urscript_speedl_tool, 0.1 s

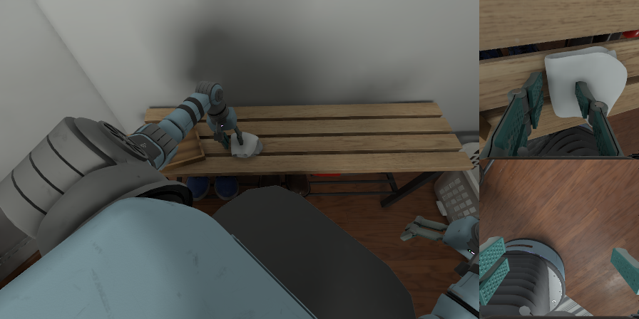R 444 588 89, 0 100 0, 72 0 -69, 120. L -29 697 481, 26 97 -2, 96 -26 -8, 42. Camera 1188, -1 86 50, 100 1 0

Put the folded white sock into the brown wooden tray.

speedl(in_tool([0.000, 0.000, 0.000, 0.00, 0.00, 0.00]), a=5) # right
rq_move(0) # right
speedl(in_tool([0.001, -0.027, 0.005, 0.00, 0.00, 0.00]), a=5) # left
rq_move(137) # left
